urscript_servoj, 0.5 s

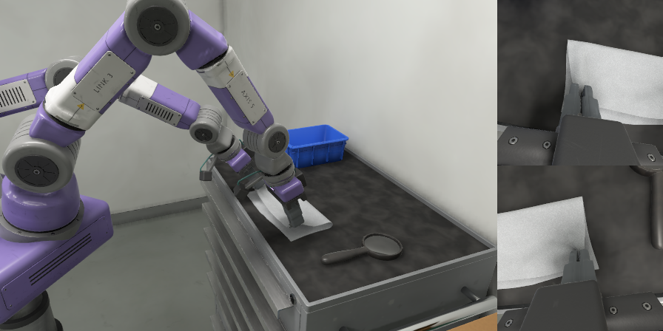R joints 54 21 0 112 -30 12 13, 318 -560 39, 26 -23 -94, -67 -75 0, 3. L joints -57 86 -4 51 -32 29 37, 444 -412 41, 44 -39 -81, -67 -75 0, 6. Torso joints 335. Camera -426 -787 547, 82 38 -44, 41 -91 -1
servoj([0.9451, 0.3686, 0.0050, 1.9537, -0.5323, 0.2176, 0.2268]) # right
rq_move(248) # right
servoj([-0.9946, 1.4930, -0.0685, 0.8854, -0.5584, 0.4991, 0.6484]) # left
rq_move(238) # left
set_torso([0.335])

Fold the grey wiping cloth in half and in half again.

servoj([0.9263, 0.3894, -0.0428, 1.9983, -0.5580, 0.1458, 0.2389]) # right
rq_move(240) # right
servoj([-1.0219, 1.4791, -0.1075, 0.9737, -0.5604, 0.4481, 0.7115]) # left
rq_move(241) # left
